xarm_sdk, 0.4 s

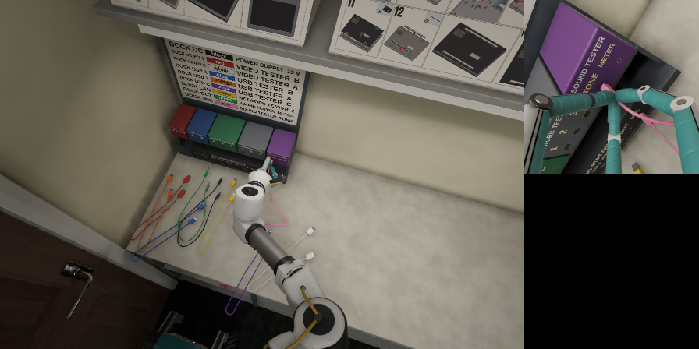R 810 -168 160, 78 3 -62, -62 -2 -78, 1, tips 0 -2 198, 6 7 200, -6 7 200. Base. Camera 300 -313 1097, 44 15 -88, 34 -94 1
arm.set_servo_cartesian([809.9, -167.7, 160.1, -128.4, 0.2, -87.6])
arm.set_gripper_position(4)
arm.move_thumb(0.0, -2.0, 197.8)
arm.move_index(6.1, 7.1, 200.0)
arm.move_middle(-5.7, 7.2, 200.2)
base.move(0.0, 0.0, 0.0)

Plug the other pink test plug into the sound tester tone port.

arm.set_servo_cartesian([811.0, -167.1, 158.0, -127.8, 0.0, -87.7])
arm.set_gripper_position(30)
arm.move_thumb(0.0, -13.6, 198.8)
arm.move_index(11.0, 6.6, 198.5)
arm.move_middle(-10.3, 5.8, 198.7)
base.move(0.1, -0.1, 0.0)
